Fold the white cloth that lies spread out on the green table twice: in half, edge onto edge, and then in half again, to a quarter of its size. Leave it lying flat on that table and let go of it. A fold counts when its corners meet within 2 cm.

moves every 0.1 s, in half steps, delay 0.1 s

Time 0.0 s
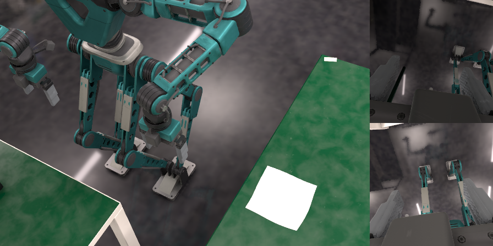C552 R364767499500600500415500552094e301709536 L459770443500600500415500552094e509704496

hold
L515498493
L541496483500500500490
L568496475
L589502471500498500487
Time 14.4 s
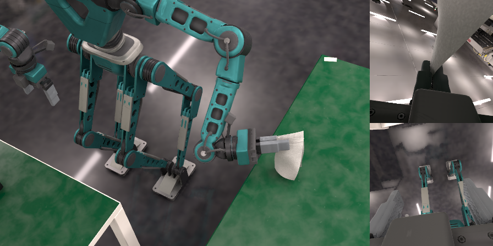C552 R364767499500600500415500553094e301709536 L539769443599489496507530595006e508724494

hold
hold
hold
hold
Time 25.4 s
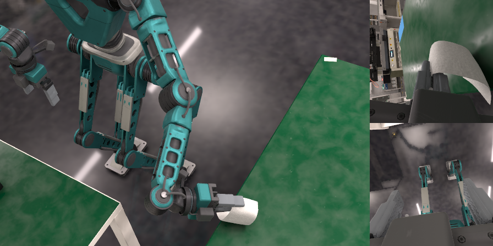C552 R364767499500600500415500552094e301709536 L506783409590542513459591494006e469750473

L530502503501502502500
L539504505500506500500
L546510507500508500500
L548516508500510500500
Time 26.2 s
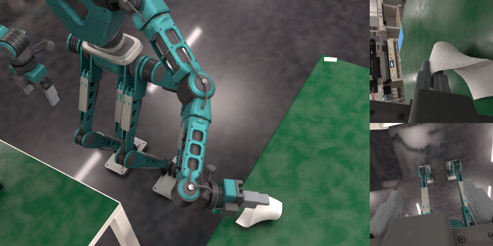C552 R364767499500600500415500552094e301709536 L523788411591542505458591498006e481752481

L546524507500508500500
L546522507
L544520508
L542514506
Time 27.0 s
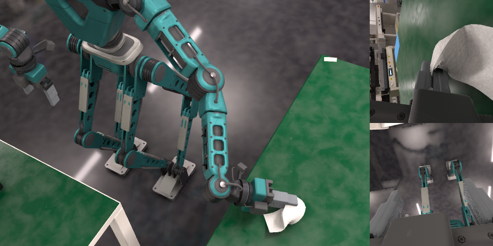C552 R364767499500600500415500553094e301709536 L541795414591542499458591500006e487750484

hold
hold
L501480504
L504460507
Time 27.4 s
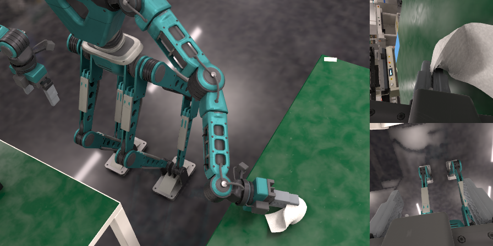C552 R364767498500600500415500552094e301709536 L542795414591542500458591500006e488750484

L508442512
L508430520
L511426528504502499500
L514428533510502493500
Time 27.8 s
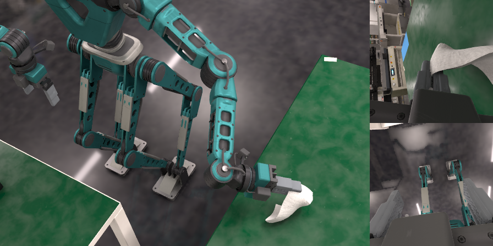C552 R364767498500600500415500552094e301709536 L543781418591542499458591500006e497745489

L516436539524504482500
L517446543538506474500
L517458541545508468500
L515470537546508465500
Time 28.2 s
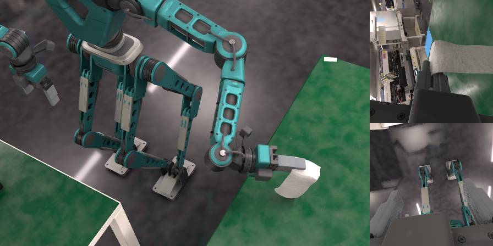C552 R364767499500600500415500553094e301709536 L547768426596528502473594522006e506733494

L514480533546508465500
L514486531546510465500
L511490530546510465500
L511492530547508467500
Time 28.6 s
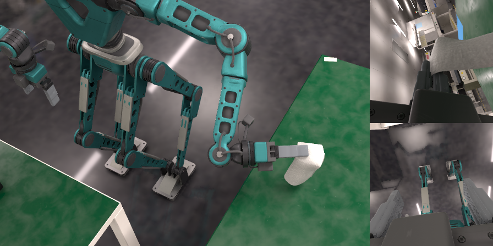C552 R364767499500600500415500552094e301709536 L550763433600500500500583555006e508725495

L513496529547508467500
L514500531546510465500
L512504532544510466500
L512508532543508468500
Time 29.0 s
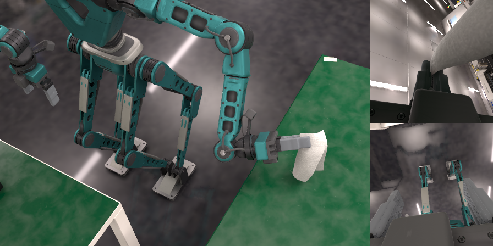C552 R364767499500600500415500552094e301709536 L552763440596476488524555580006e509721495

L512514532534506475500
L511518528523504485500
L507512517512502492500
hold
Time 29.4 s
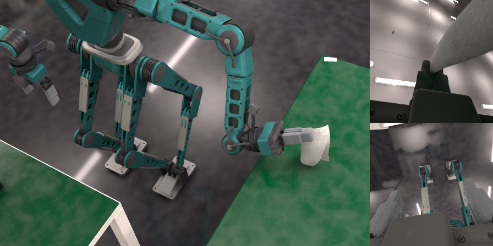C552 R364767499500600500415500552094e301709536 L555766447591465477535531588006e509722496

hold
hold
hold
hold
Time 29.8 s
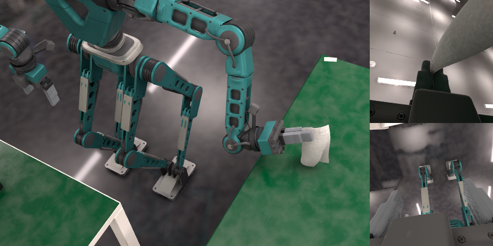C552 R364767499500600500415500552094e301709536 L555766447591464477535531589006e510722496

hold
hold
hold
hold
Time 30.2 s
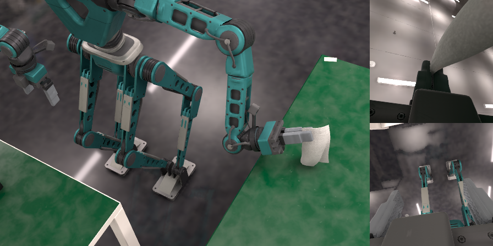C552 R364767499500600500415500552094e301709536 L555766447591464477535531589006e510722496

hold
hold
hold
hold
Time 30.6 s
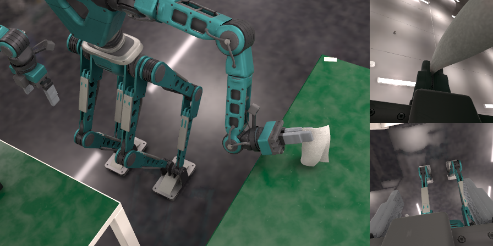C552 R364767499500600500415500552094e301709536 L555766447591464477535531589006e510722496

L495510491
L490520480
L487518471
L483510465501502504500
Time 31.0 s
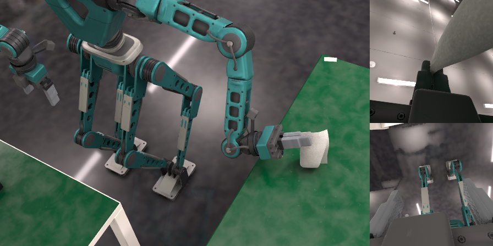C552 R364767499500600500415500552094e301709536 L553769444591464477534531589006e510727498

L481514464502502508500
L482524468505502511500
L484532474505502517500
L487536479503500522500
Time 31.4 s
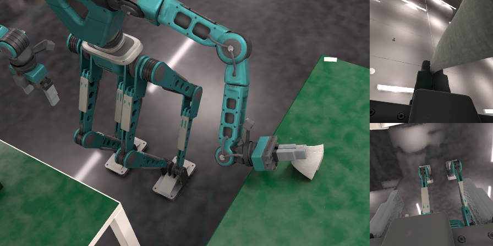C552 R364767498500600500415500552094e301709536 L549773437593471476533531589006e508734499

L490530482500500527500
L492522481499500532500
L490516480497498530500
L488514483494496527500
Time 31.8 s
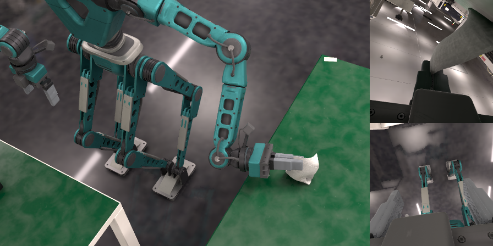C552 R364767499500600500415500553094e301709536 L547779432597492476525538589006e508734498

L493510490495498518500
hold
hold
hold
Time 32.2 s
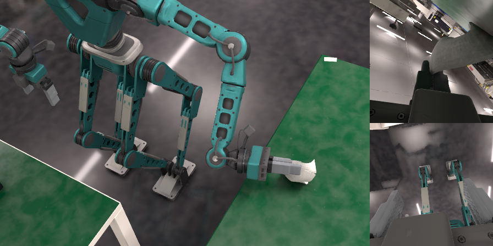C552 R364767499500600500415500552094e301709536 L546781430597502478520543588006e508733498

Le501506504
Le503522516
L500500500e501534525
Le500540527
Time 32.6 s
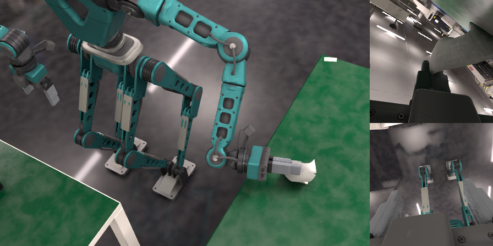C552 R364767499500600500415500552094e301709536 L546781430597502478519543588006e508735499

Le497546530
L500500500e494546529
Le489546526
Le485548525
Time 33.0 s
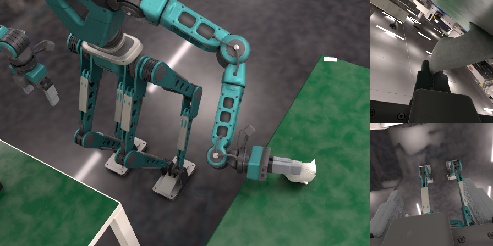C552 R364767499500600500415500552094e301709536 L546781430597502478519542588006e508745506

Le480550525
L500500500e478550523
Le473550521
Le468550518
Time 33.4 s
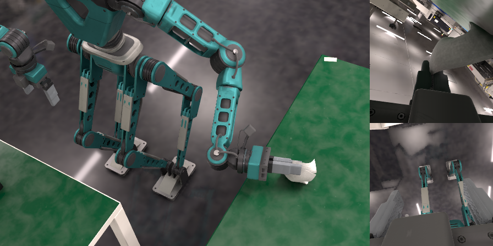C552 R364767499500600500415500552094e301709536 L546781430597502478519542588006e504756511

L500500500e463550515
Le460548512
Le457544509
L500498500e454542506
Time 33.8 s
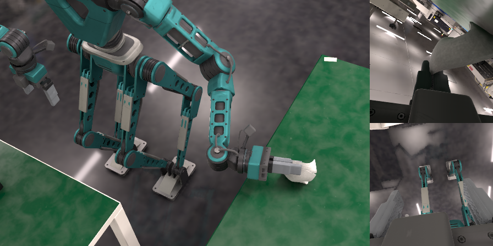C552 R364767499500600500415500552094e301709536 L546781430597502478519542588006e496767515

Le451540502
Le448538499
Le446534495
Le443528492
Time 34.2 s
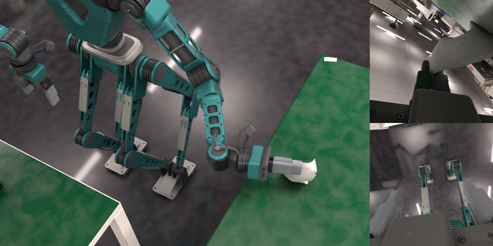C552 R364767499500600500415500552094e301709536 L546780430597502478519542588006e485775516

L499492504499500498500e454520493
L498478509499498498500e480510502
L498460515500496494500e500504506
L499446523501492489500
